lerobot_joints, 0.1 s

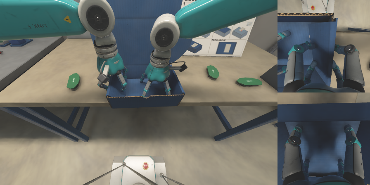R joints 72 23 -95 83 77 -65 -59, 419 -66 813, 0 0 -100, -73 69 0, 126, tips 0 -72 123, 72 0 124, 0 72 124, -73 0 123. L joints 54 27 -67 93 -120 88 -151, 412 90 849, 0 0 -100, -73 68 0, 57, tips 0 34 122, 37 0 122, 0 -36 122, -33 0 122. Torso joints 520. Base. Head 0 50. Camera 152 0 1109, 64 0 -77, 0 -100 0
{"right_j1.pos": 72.2, "right_j2.pos": 23.2, "right_j3.pos": -94.6, "right_j4.pos": 82.6, "right_j5.pos": 76.6, "right_j6.pos": -64.7, "right_j7.pos": -59.0, "right_grip.pos": 100, "right_thumb_x.pos": 0.0, "right_thumb_y.pos": -72.5, "right_thumb_z.pos": 123.1, "right_index_x.pos": 72.0, "right_index_y.pos": 0.0, "right_index_z.pos": 124.0, "right_middle_x.pos": 0.0, "right_middle_y.pos": 72.5, "right_middle_z.pos": 124.1, "right_ring_x.pos": -72.8, "right_ring_y.pos": 0.0, "right_ring_z.pos": 122.8, "left_j1.pos": 54.4, "left_j2.pos": 26.8, "left_j3.pos": -67.0, "left_j4.pos": 92.5, "left_j5.pos": -120.5, "left_j6.pos": 88.1, "left_j7.pos": -151.3, "left_grip.pos": 45, "left_thumb_x.pos": 0.0, "left_thumb_y.pos": 33.5, "left_thumb_z.pos": 121.9, "left_index_x.pos": 36.8, "left_index_y.pos": 0.0, "left_index_z.pos": 122.3, "left_middle_x.pos": 0.0, "left_middle_y.pos": -36.4, "left_middle_z.pos": 122.4, "left_ring_x.pos": -33.0, "left_ring_y.pos": 0.0, "left_ring_z.pos": 122.1, "t1.pos": 519.6, "forward.pos": 0.0, "left.pos": 0.0, "turn_left.pos": 0.0, "pan.pos": 0.0, "tilt.pos": 50.1}

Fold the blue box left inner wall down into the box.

{"right_j1.pos": 71.3, "right_j2.pos": 22.9, "right_j3.pos": -95.2, "right_j4.pos": 82.0, "right_j5.pos": 75.5, "right_j6.pos": -63.6, "right_j7.pos": -58.9, "right_grip.pos": 92, "right_thumb_x.pos": 0.0, "right_thumb_y.pos": -67.4, "right_thumb_z.pos": 124.7, "right_index_x.pos": 62.0, "right_index_y.pos": 0.0, "right_index_z.pos": 126.9, "right_middle_x.pos": 0.0, "right_middle_y.pos": 64.5, "right_middle_z.pos": 126.0, "right_ring_x.pos": -71.0, "right_ring_y.pos": 0.0, "right_ring_z.pos": 124.0, "left_j1.pos": 54.2, "left_j2.pos": 26.7, "left_j3.pos": -67.3, "left_j4.pos": 91.8, "left_j5.pos": -120.6, "left_j6.pos": 87.7, "left_j7.pos": -151.7, "left_grip.pos": 43, "left_thumb_x.pos": 0.0, "left_thumb_y.pos": 33.4, "left_thumb_z.pos": 122.1, "left_index_x.pos": 34.5, "left_index_y.pos": 0.0, "left_index_z.pos": 122.2, "left_middle_x.pos": 0.0, "left_middle_y.pos": -34.0, "left_middle_z.pos": 122.3, "left_ring_x.pos": -30.3, "left_ring_y.pos": 0.0, "left_ring_z.pos": 122.0, "t1.pos": 519.1, "forward.pos": 0.0, "left.pos": 0.0, "turn_left.pos": 0.0, "pan.pos": 0.0, "tilt.pos": 50.0}
